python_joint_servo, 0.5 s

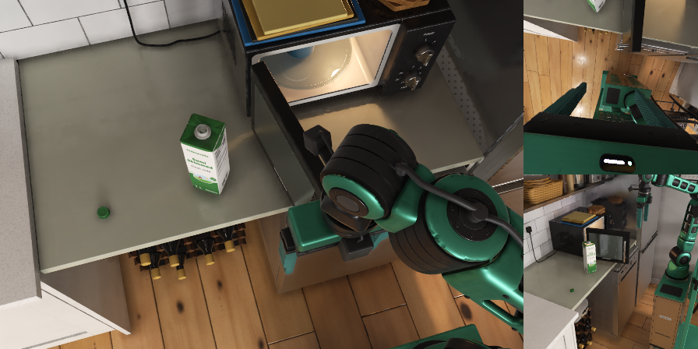R joints -39 -13 7 91 5 101 40, 488 175 376, 0 0 -100, 1 -100 0, 114. Camera 326 329 1082, 39 -12 -91, -27 -96 1
arm.servo_j([-0.678, -0.230, 0.115, 1.594, 0.079, 1.770, 0.699])
arm.gripper.move(0.114)

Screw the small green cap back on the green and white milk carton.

arm.servo_j([-0.673, -0.019, 0.168, 1.474, -0.081, 1.674, 0.796])
arm.gripper.move(0.070)
